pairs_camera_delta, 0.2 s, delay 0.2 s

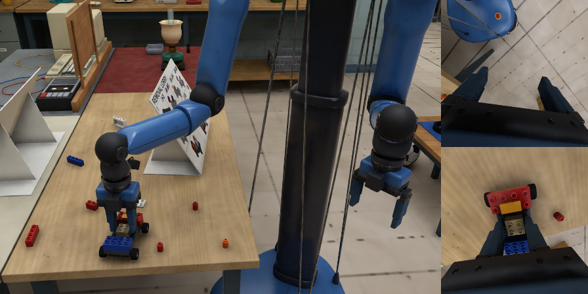R -247 199 1029, 0 88 48, 100 5 -8, 39. L 353 144 928, -1 87 49, 66 37 -65, 94. Base. Camera 737, 1 -87 -49

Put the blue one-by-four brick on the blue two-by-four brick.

R: position x=-39 y=-50 z=+36 rotation rx=+2.6 ry=+5.5 rz=+2.7 | L: position x=+0 y=+0 z=+0 | base forward=+0 left=+0 turn_left=+0.0
